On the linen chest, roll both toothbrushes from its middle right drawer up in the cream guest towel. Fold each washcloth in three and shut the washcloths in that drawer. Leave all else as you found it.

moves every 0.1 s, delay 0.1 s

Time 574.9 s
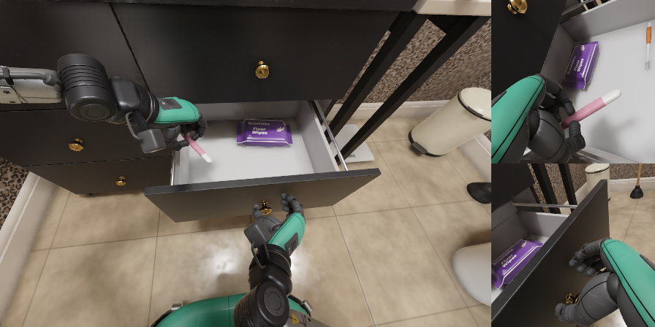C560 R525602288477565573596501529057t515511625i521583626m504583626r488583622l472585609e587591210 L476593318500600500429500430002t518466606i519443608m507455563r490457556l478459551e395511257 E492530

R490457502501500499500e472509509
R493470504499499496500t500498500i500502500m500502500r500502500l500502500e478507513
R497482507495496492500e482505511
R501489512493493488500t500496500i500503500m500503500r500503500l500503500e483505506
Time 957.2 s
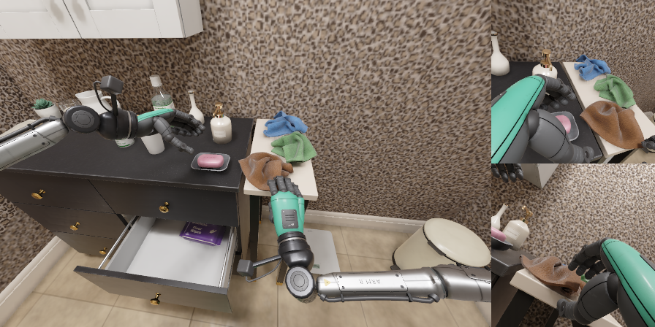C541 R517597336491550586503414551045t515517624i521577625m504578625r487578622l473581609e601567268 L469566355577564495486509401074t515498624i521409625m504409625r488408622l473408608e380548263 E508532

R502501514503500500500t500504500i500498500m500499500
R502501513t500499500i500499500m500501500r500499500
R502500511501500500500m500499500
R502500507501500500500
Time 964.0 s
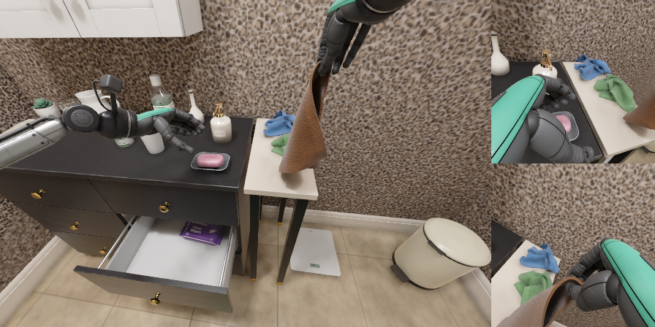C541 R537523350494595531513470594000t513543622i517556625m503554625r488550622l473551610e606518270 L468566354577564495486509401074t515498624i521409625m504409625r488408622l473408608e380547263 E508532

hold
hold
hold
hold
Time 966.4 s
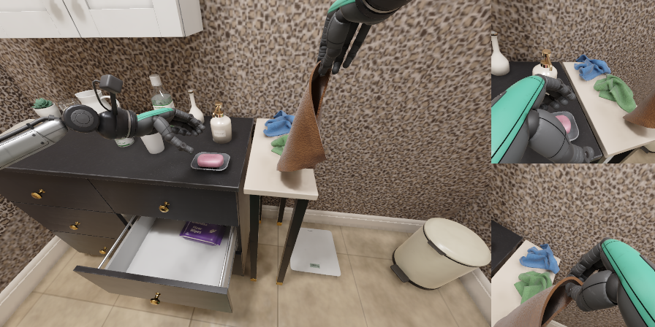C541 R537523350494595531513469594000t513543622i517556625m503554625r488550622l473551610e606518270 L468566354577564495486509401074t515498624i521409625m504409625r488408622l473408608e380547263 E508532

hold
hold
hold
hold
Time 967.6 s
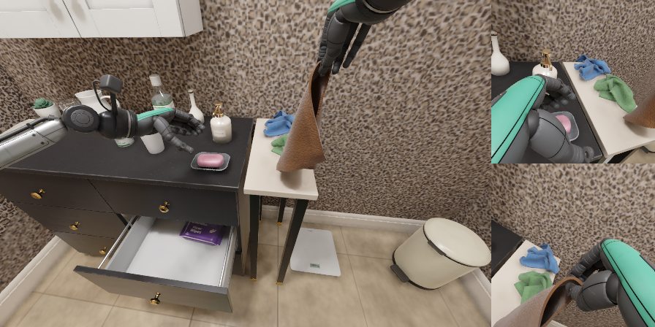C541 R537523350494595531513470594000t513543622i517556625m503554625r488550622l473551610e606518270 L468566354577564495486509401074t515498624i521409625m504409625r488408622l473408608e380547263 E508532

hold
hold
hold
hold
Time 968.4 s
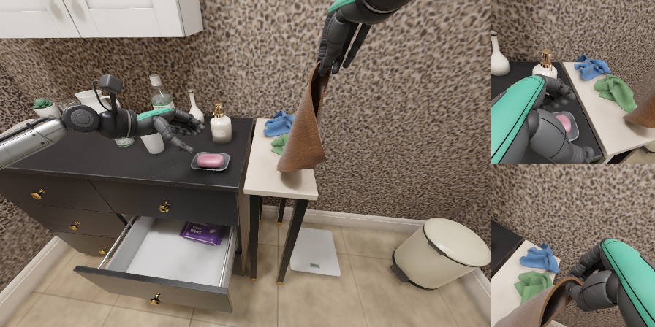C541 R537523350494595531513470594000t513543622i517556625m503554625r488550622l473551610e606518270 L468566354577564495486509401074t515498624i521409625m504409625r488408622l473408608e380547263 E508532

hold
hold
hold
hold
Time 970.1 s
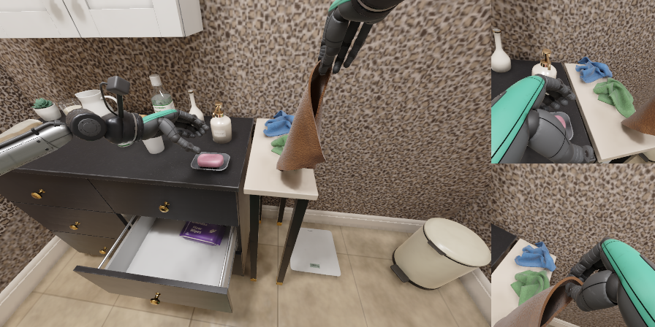C541 R538522350496595532522470593000t513543622i517556625m503554625r488550622l473551610e604517271 L473566353579561501495508400071t515496624i521410625m504410625r488410622l474412609e380547263 E508532

R502498503499516501500 L528498489498486493500t500498500m500502500r500502500l499499500
R502498503499516501500 L529499488498485493500t500495500i500503500r500502500
R502498503499516500500t506525488 L530499488498484492500t500499500m500503500r500502500l500501500
R502497504499516500500 L529499489499484492500r500502500l500501500e515527514
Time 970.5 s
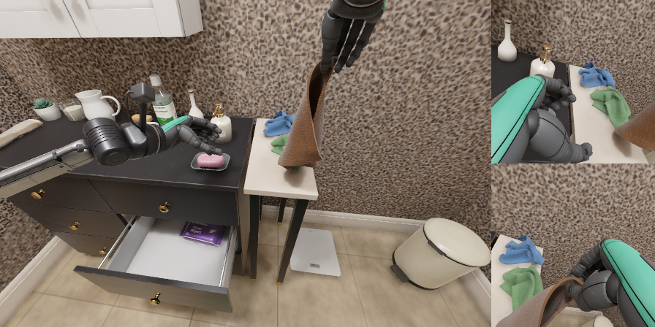C541 R539522351501595530542472587000t513543622i517556625m503554625r488550622l473551610e599514274 L485565349583554515515504401064t515492624i521413625m504412625r488412622l472411609e382551264 E508532

R502497504499517501500 L528500488499484492500t500499500i500502500m500502500r500502500l500501500
R502498504499517501500r500499500e482490507 L528500487500484493500t500499500m500502500r500502500l500501500
R502498503499516501500e483486504 L528500486501484494500t500498500i500502500m500503500r500502500l500503500
R502497503499516501500m501492496e482482502 L529501485502484495500t500495500i500502500m500501500r500502500l500502500
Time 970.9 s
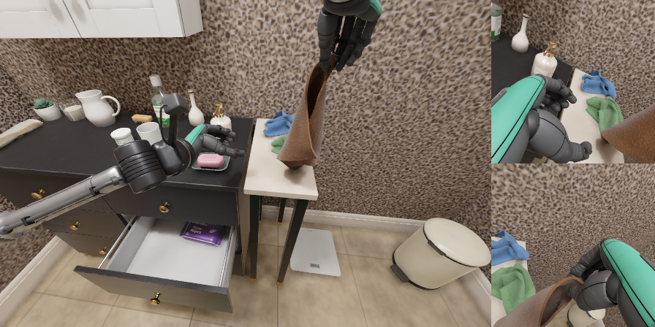C541 R540521353506596528562474574000t513543622i517556625m503554625r487549622l473551610e592511278 L497565344582546534538500407061t515491624i521415625m504415625r488414622l473413609e390564271 E508532

R502496503499516501500e481483502 L529501483503483496500t500498500i500502500m500502500r500502500
R503497503499517501500e480483501 L529502482503483496500t500497500i500502500r500502500l500501500
R503497504499517501500e479485501 L528503483502484496500t500493500i500505500m500503500r500503500l500502500
R503497504499516501500e478485501 L527503485502484496500t500499500i500501500m500501500l500502500
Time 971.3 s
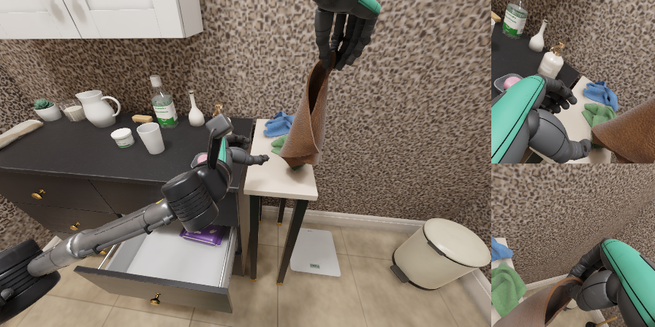C541 R541521355511597524578477558000t513543622i517556625m503554625r488549622l473551610e584504279 L508565338574539554558501419055t515487624i521418625m504417625r488417622l473415609e408580278 E508532

R502497504499516501500e477487501 L525502486503484497500t500496500i500503500m500502500r500503500l500502500
R502497503499516501500e476488501 L524501488503484497500t500502500i500501500m500502500
R502498503499516501500e475491501 L522502490503483497500t500501500m500503500r500502500l500502500e554515501
R503497504499516501500e474492501 L520501492503483498500t500501500e554516494
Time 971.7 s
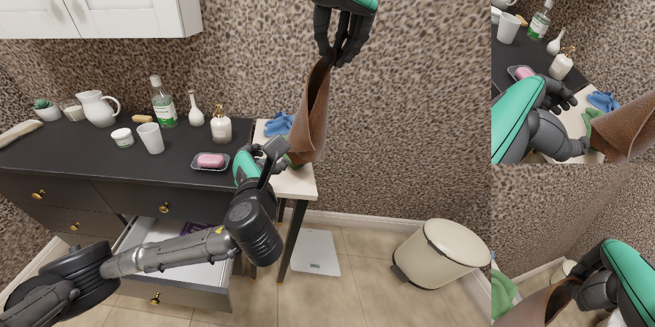C541 R542520356514597519590480539000t513543622i517556625m503554625r488549622l473551610e574498280 L517566333562533571576500435049t515484624i521421625m504420625r488420622l473418609e430589282 E508532

R503497504500516502500e472492500 L519501492502484498500i500501500m500502500r500501500l500502500e551514489
R502496503500515501500e472492499 L516501494502485498500t500496500i500502500m500501500l500501500e545511486
R502496502500513501500e473494499 L513501495502487499500t500499500i500501500r500501500e538508485
R501497502499510501500e479497500 L509501497502490499500e527506487
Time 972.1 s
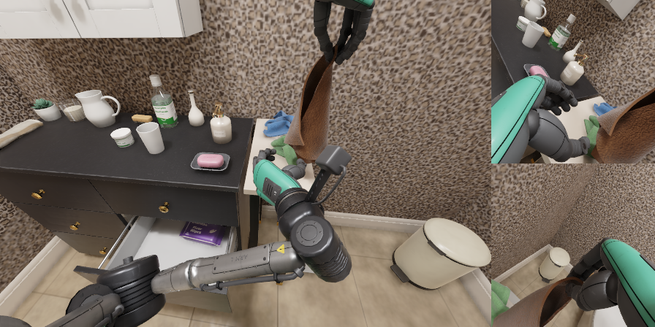C541 R543519357516598514597482518000t513543622i517556625m503555625r488549622l473551610e563495280 L524566331544529585589500454047t515483624i521422625m504422625r488421622l473419609e451594278 E508532

R501498502500506500500 L506500498501493499500e518503491
R500499501500503500500 Le509501495
R500500500 L501500500
hold
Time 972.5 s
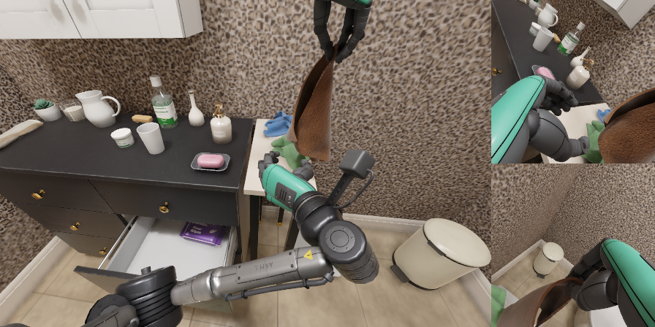C541 R543519358516598512598483510000t513543622i517556625m503555625r488549622l473551610e557495280 L526566331537528589592500461047t515484624i521422625m504422625r488422622l473419609e459596274 E508532

hold
hold
hold
hold
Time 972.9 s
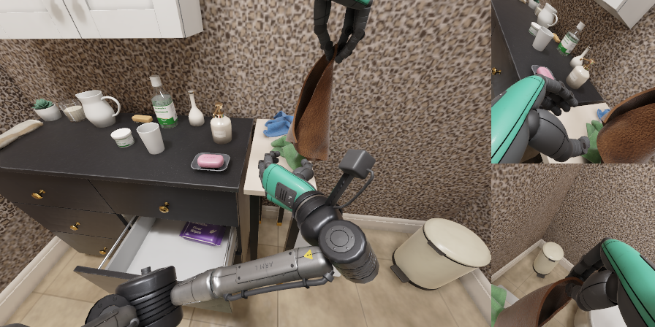C541 R543519358516598512598483511000t513543622i517556625m503555625r488549622l473551610e557495280 L526566331537528588592500461047t515484624i521422625m504422625r488422622l473419609e459596274 E508532

hold
hold
hold
hold
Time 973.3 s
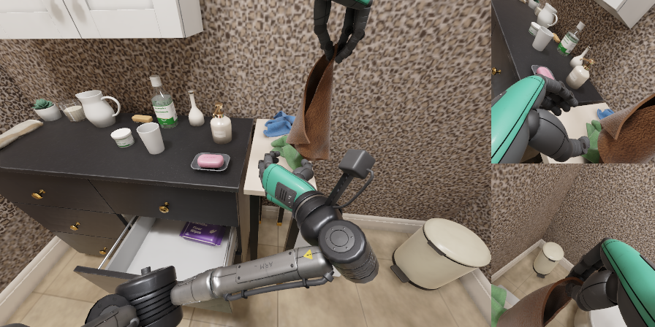C541 R543519358516598512598483511000t513543622i517556625m503555625r488549622l473551610e557495280 L526566331538528588592500461047t515484624i521422625m504422625r488422622l473419609e459596274 E508532

hold
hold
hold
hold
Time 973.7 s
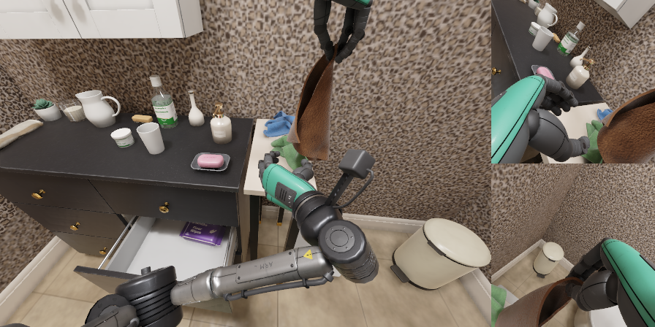C541 R543519358516598512598483511000t513543622i517556625m503555625r488549622l473551610e557495280 L526566331538528588592500461047t515484624i521422625m504422625r488422622l473419609e459596274 E508532

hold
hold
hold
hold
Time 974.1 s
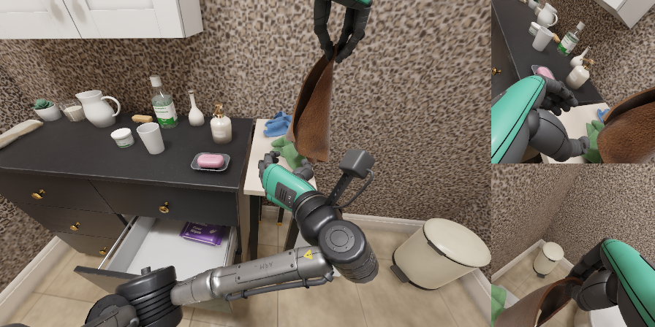C541 R543519358516598512598483511000t513543622i517556625m503555625r488549622l473551610e557495280 L526566331538528588592500461047t515484624i521422625m504422625r488422622l473419609e459596274 E508532

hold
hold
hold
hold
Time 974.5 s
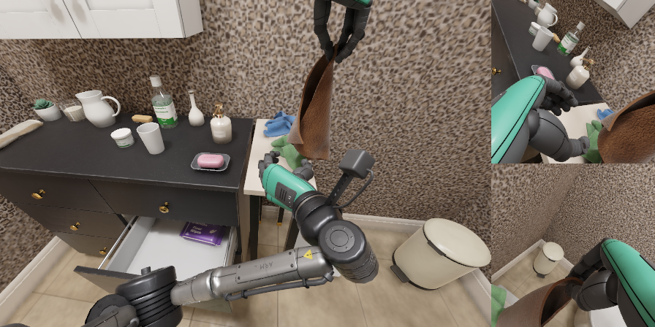C541 R543519358516598512598483511000t513543622i517556625m503555625r488549622l473551610e557495280 L526566331538528588592500461047t515484624i521422625m504422625r488422622l473419609e459596274 E508532

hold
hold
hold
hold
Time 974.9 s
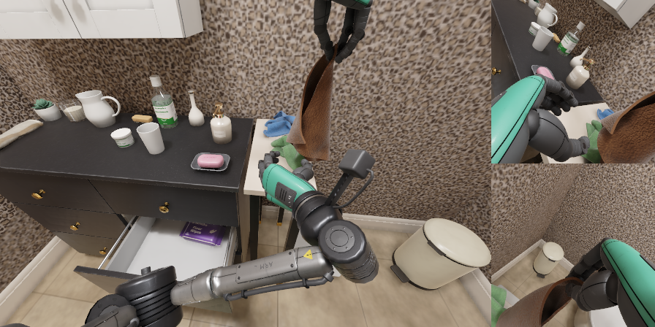C541 R543519358516598512598483511000t513543622i517556625m503555625r488549622l473551610e557495280 L526566331538528588592500461047t515484624i521422625m504422625r488422622l473419609e459596274 E508532

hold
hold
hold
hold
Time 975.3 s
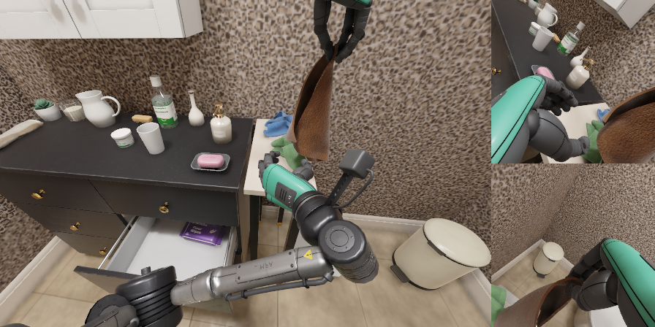C541 R543519358516598512598483511000t513543622i517556625m503555625r488549622l473551610e557495280 L526566331538528588592500461047t515484624i521422625m504422625r488422622l473419609e459596274 E508532

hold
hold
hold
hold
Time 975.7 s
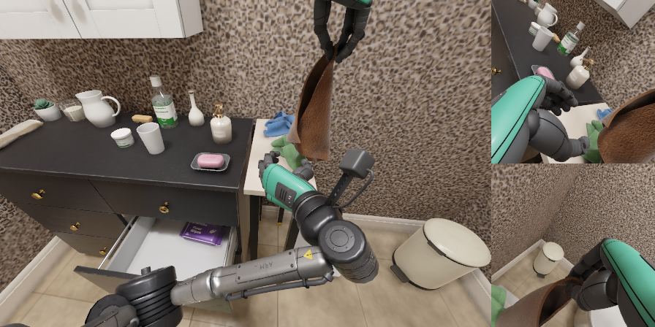C541 R543519358516598512598483511000t513543622i517556625m503555625r488549622l473551610e557495280 L526566331538528588592500461047t515484624i521422625m504422625r488422622l473419609e459596274 E508532

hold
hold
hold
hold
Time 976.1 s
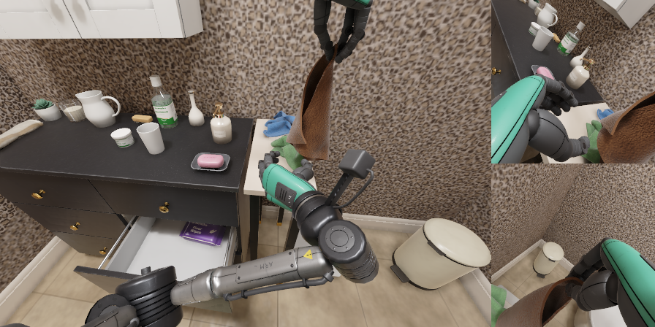C541 R543519358516598512598483511000t513543622i517556625m503555625r488549622l473551610e557495280 L526566331538528588592500461047t515484624i521422625m504422625r488422622l473419609e459596274 E508532

L500498502501499500500r500501500l500501500e503501498
L501498506t500495500i500502500m500502500r500503500l500503500e505501497
L502497510500498500500t500499500r500502500l500501500e505496505
L503496513500497500500t500496500i500502500r500505500l500505500e504490513
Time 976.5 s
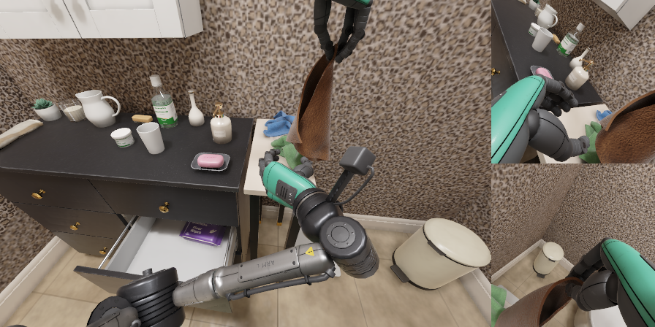C541 R543519358516598512598483511000t513543622i517556625m503555625r488549622l473551610e557495280 L526566332537527589593500462044t515482624i521423625m504423625r488423622l473421609e460596273 E508532

L503495516501496500500t501487498i500508499m500504499e505488515
L503495518501496500500t500496500i500504500m500505500r500505500e505487515
L504497519501497500500t500498500i500504500l500503500e504486517
L504497519501497499500t499502501i500502501m500504501r500502500l500503500e503484518
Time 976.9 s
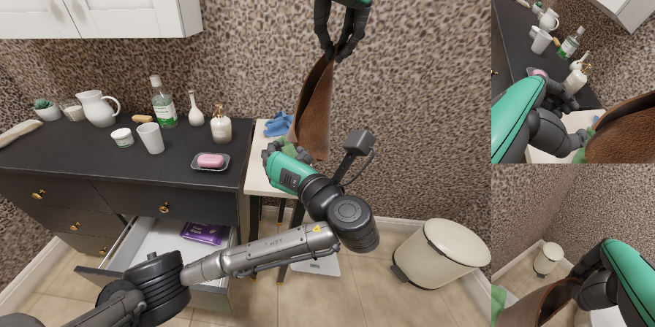C541 R543519358516598512598483511000t513543622i517556625m503555625r488549622l473551610e557495280 L527564339531526591595500467032t516475624i521429625m504427625r488428622l472425609e462592279 E508532

L504499519501497499500t500496500i500502500m500500499e502484517
L504499519t500500501m500502500r500501500e501483516
L503500517500498500500t500498500i500502500m500502500r500505500l500505500e500484515
L502499515t500495499i500504500m500503500r500506500l500506500e500485513
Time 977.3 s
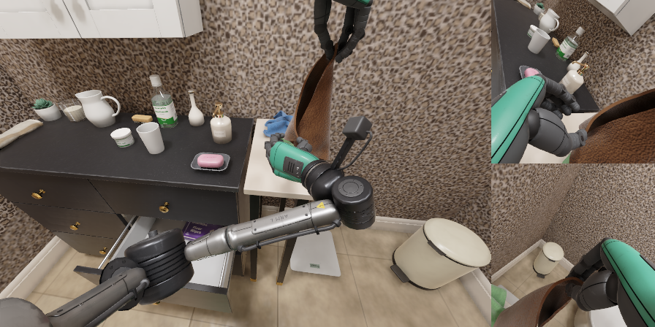C541 R543519358516598512598483511000t513543622i517556625m503555625r488549622l473551610e557495280 L529564348528525593596500471029t515474624i521431625m504430625r488430622l472428609e463585286 E508532

L502499511501499500500t500501500i501500500m500501500r500499500l500499500e501490508
L502500508i500499500
L501500504500500500500i500498500
hold
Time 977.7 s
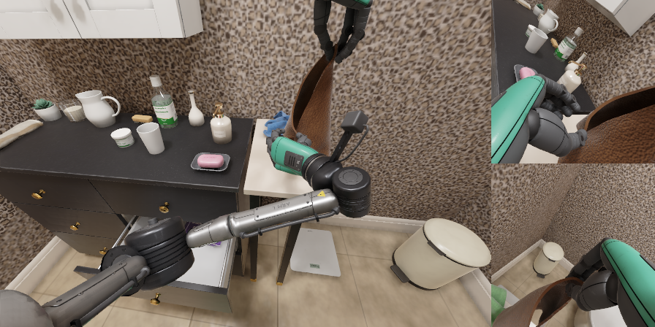C541 R543519358516598512598483511000t513543622i517556625m503555625r488549622l473551610e557495280 L530564352527524593596500473028t515474624i521432625m504431625r488431622l472429609e464581290 E508532

hold
hold
L500500499
hold
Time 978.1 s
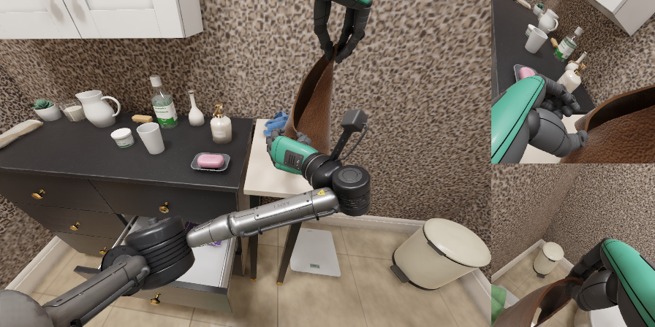C541 R543519358516598512598483511000t513543622i517556625m503555625r488549622l473551610e557495280 L530564352527524593596500472029t515475624i521431625m504431625r488430622l472428609e464580290 E508532

hold
hold
hold
hold
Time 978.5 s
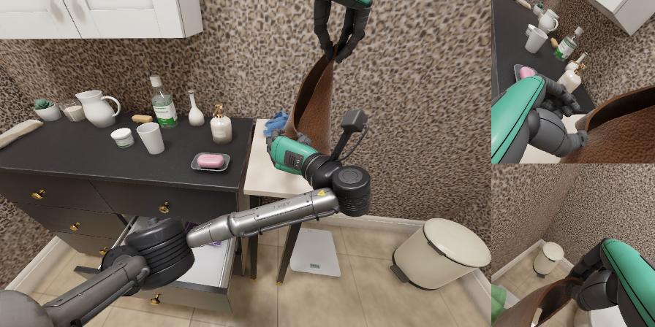C541 R543519358516598512598483511000t513543622i517556625m503555625r488549622l473551610e557495280 L530564352527524593596500472029t515475624i521431625m504431625r488430622l472428609e464581290 E508532

hold
hold
hold
hold
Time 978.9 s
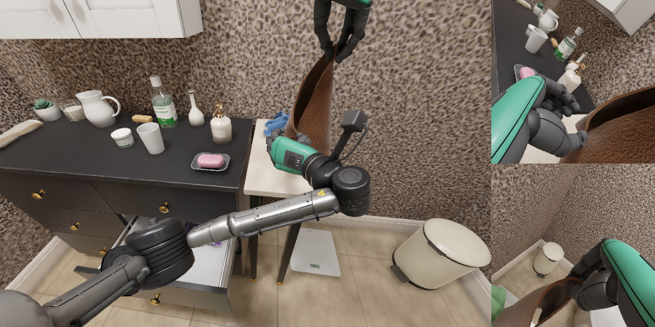C541 R543519358516598512598483511000t513543622i517556625m503555625r488549622l473551610e557495280 L530564352527524593596500472029t515475624i521431625m504431625r488430622l472428609e464581290 E508532

hold
hold
hold
hold
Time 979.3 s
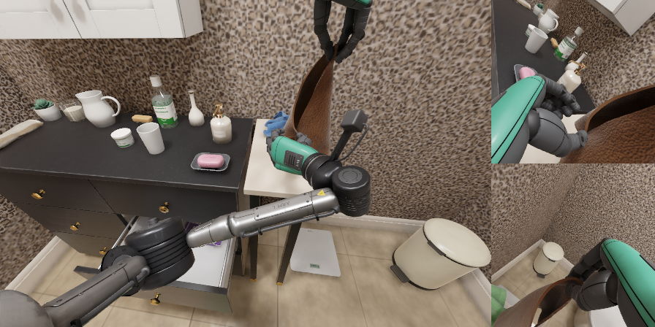C541 R543519358516598512598483511000t513543622i517556625m503555625r488549622l473551610e557495280 L530564352527524593596500472029t515475624i521431625m504431625r488430622l472428609e464581290 E508532

hold
hold
hold
hold
hold
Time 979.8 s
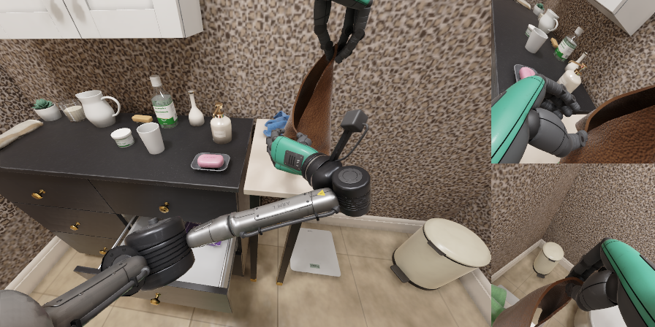C541 R543519358516598512598483511000t513543622i517556625m503555625r488549622l473551610e557495280 L530564352527524593596500472029t515475624i521431625m504431625r488430622l472428609e464581290 E508532

hold
L500499499
L499499496
L498498491e500507495
L496496487501501500500e499511491
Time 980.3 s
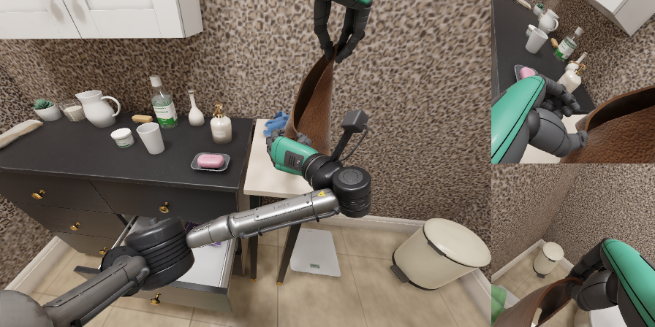C541 R543519358516598512598483511000t513543622i517556625m503555625r488549622l473551610e557495280 L530563351527524593596500472029t515475624i521431625m504431625r488430622l472428609e464581290 E508532

L495493486e498509493
L496490490502501499500e498504496
L497488495e500502498
L498485500501501500500
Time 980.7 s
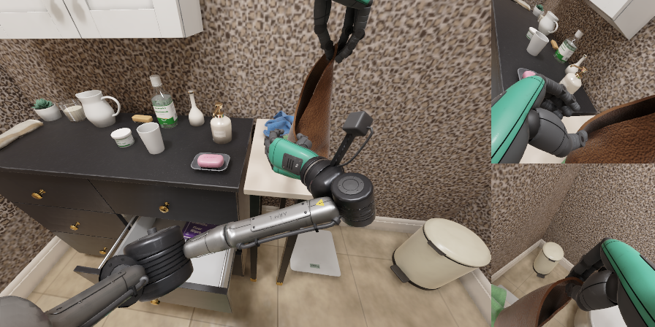C541 R543519358516598512598483511000t513543622i517556625m503555625r488549622l473551610e557495280 L528560347529522593596500471029t515475624i521431625m504431625r488430622l472428609e463584287 E508532

L498484501501501500500
L498485501
L499489501501501500500
L500493500
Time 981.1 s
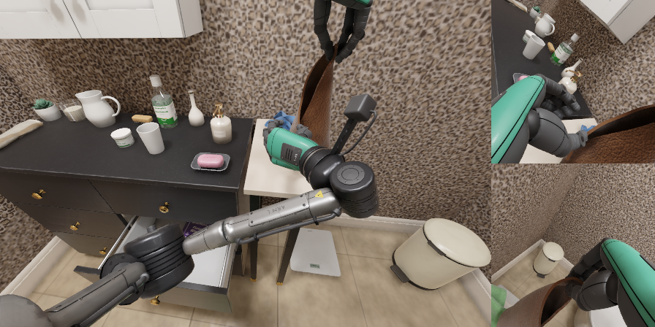C541 R543519358516598512598483511000t513543622i517556625m503555625r488549622l473551610e557495280 L527554347530521593595500470029t515475624i521431625m504431625r488430622l472428609e463583288 E508532

L500497500
hold
hold
hold
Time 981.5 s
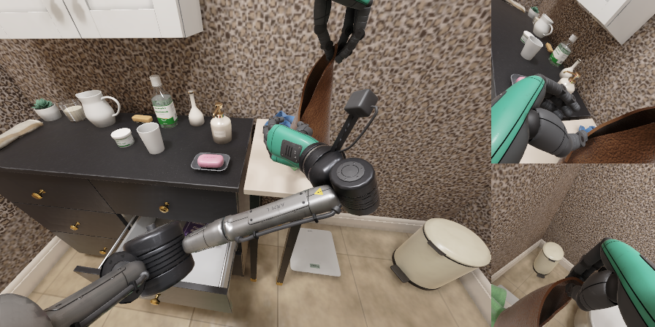C541 R543519358516598512598483511000t513543622i517556625m503555625r488549622l473551610e557495280 L527553347530521593595500469029t515475624i521431625m504431625r488430622l472428609e463583288 E508532

hold
hold
hold
hold
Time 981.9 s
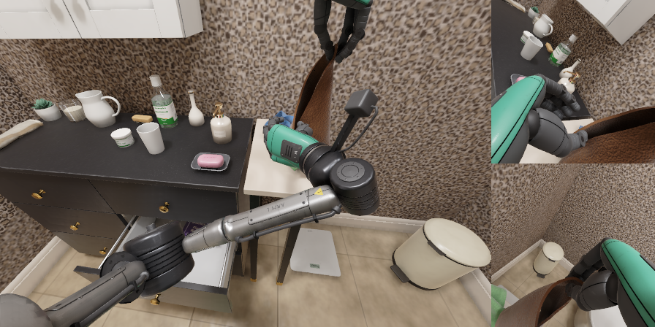C541 R543519358516598512598483511000t513543622i517556625m503555625r488549622l473551610e557495280 L527553347530521593595500469029t515475624i521431625m504431625r488430622l472428609e463583288 E508532

hold
hold
hold
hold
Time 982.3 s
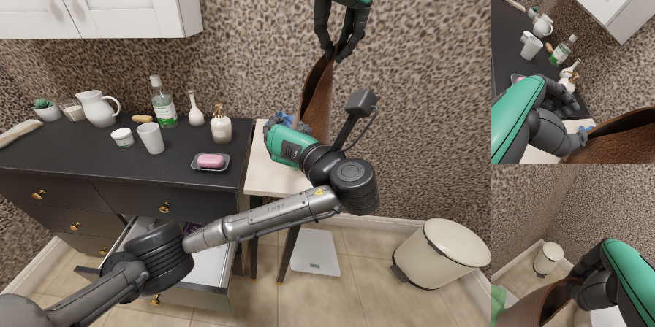C541 R543519358516598512598483511000t513543622i517556625m503555625r488549622l473551610e557495280 L527553347530521593595500469029t515475624i521431625m504431625r488430622l472428609e463583288 E508532

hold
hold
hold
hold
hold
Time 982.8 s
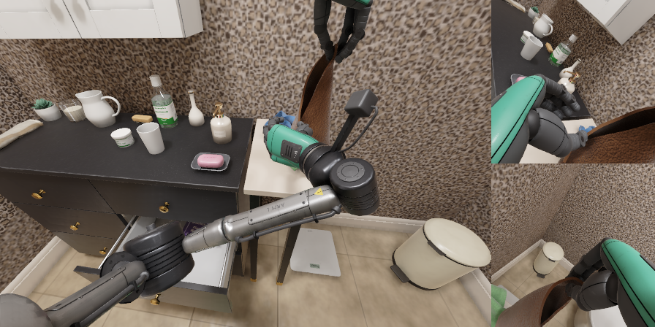C541 R543519358516598512598483511000t513543622i517556625m503555625r488549622l473551610e557495280 L527553347530521593595500469029t515475624i521431625m504431625r488430622l472428609e463583288 E508532

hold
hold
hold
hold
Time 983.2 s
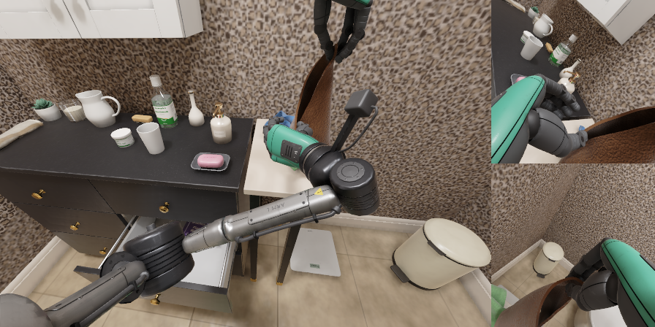C541 R543519358516598512598483511000t513543622i517556625m503555625r488549622l473551610e557495280 L527553347530521593595500469029t515475624i521431625m504431625r488430622l472428609e463583288 E508532

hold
R501500500500500502500 L500500499
R501500500499500504500 L499501498i500499500m500499500
R503499500499500507500 L499503497499501500500
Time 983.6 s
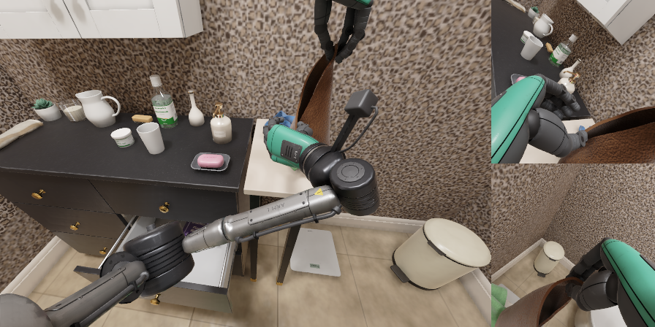C541 R543519358514598512598484511000t513543622i517556625m503555625r488549622l473551610e557495280 L527553347530521593595500469029t515475624i521431625m504431625r488430622l472428609e463583288 E508532

R503499501499500509500 L499504496t500501500l500499500e499507494
R504499501498500512500 L498504495499501500500e500510491
R504500501498499514500 L498505495499501500500t500501500i500499500m500499500r500499500e499510490
R505500502498499514500 L498505495500502500500t500501500e498509491
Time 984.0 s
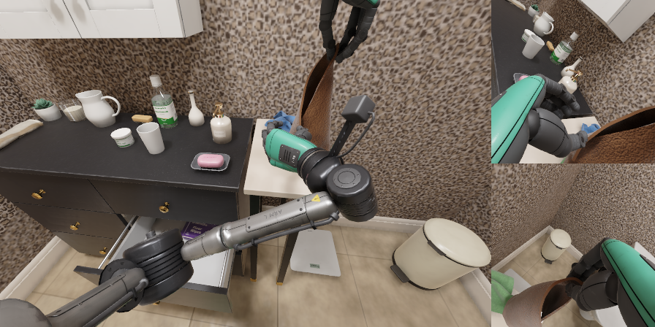C541 R544519358500600509599499511000t513543622i517556625m503555625r488549622l473551610e560495280 L527555345532522592595500468031t515476624i521430625m504430625r488430622l472428609e463585286 E508532

R505500502498499514500 L498505495499502501500t500501500i500499500m500499500r500499500l500499500e498509491
R504501502497499514500 L498506495t500501500
R505500501498499514500 L498505495499502500500t500501500i500499500m500499500r500499500l500499500
R505500501498500514500 L498506494t500501500
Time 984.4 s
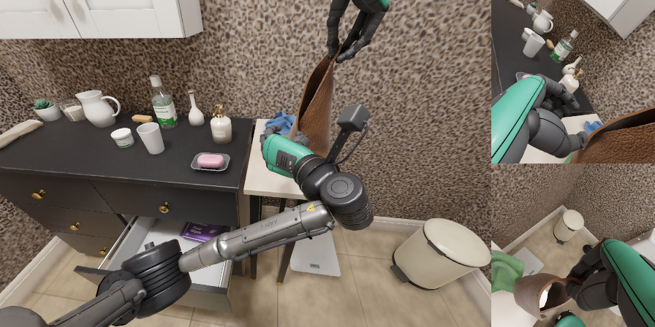C541 R545519359480598506597519513000t513543622i517556625m503555625r488549622l473551610e564496280 L526557343534524591594500465033t515477624i521429625m504429625r488429622l472427609e462589283 E508532

R504500501498500514500 L498505494499502500500t500501500i500499500m500499500r500499500l500499500
R504501502498499514500 L498505495t500501500
R504501502498499513500 L498505495499501501500t500501500i500499500m500499500r500499500l500499500
R504501502498499512500 L498504495499501501500
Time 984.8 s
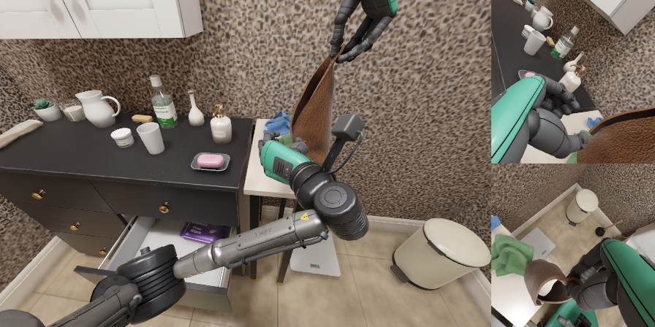C541 R546519360461592503591539512000t513543622i517556625m503554625r488549622l473551610e568498281 L525560341536525590593500463035t515478624i521428625m504428625r488428622l472426609e460590281 E508532

R504500501498499511500 L498504496
R503500500499500509500 L499503497500501500500
R502500500499500506500 L499502498500501500500
hold
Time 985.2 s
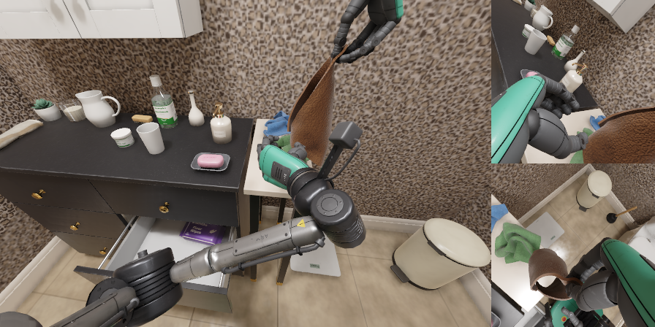C541 R547519360448585500585552512000t513543622i517556625m503554625r488549622l473551610e570500282 L525561339537526589592500462036t515478624i521428625m504428625r488427622l472426609e458592280 E508532

hold
hold
hold
hold
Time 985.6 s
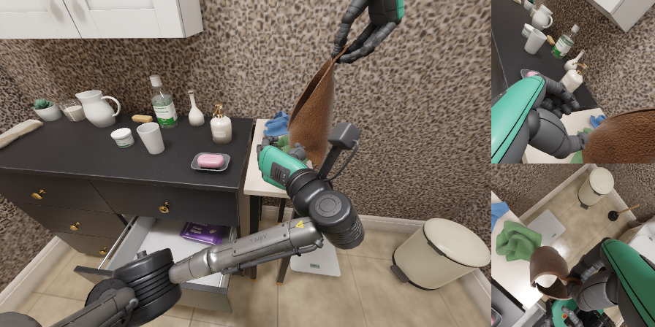C541 R547519360447585499584553512000t513543622i517556625m503554625r488549622l473551610e570500282 L525562339537526589592500461036t515478624i521428625m504428625r488427622l472426609e458592280 E508532

hold
hold
hold
hold
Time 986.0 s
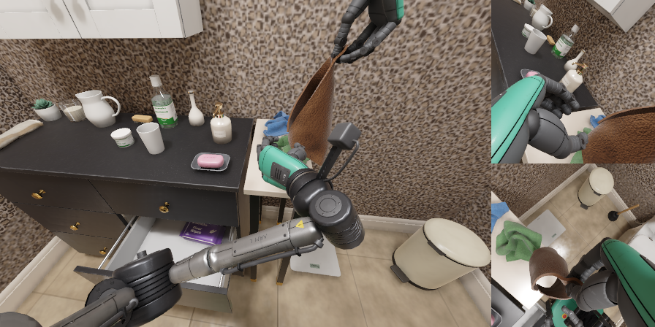C541 R547519360447585500584553512000t513543622i517556625m503554625r488549622l473551610e570500282 L525562339537526589592500461036t515478624i521428625m504428625r488427622l472426609e458592280 E508532

hold
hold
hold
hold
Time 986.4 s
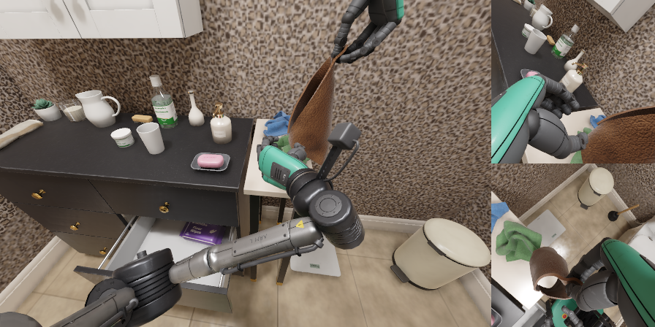C541 R547519360447585500584553512000t513543622i517556625m503554625r488549622l473551610e570500282 L525562339537526589592500461036t515478624i521428625m504428625r488427622l472426609e458592280 E508532

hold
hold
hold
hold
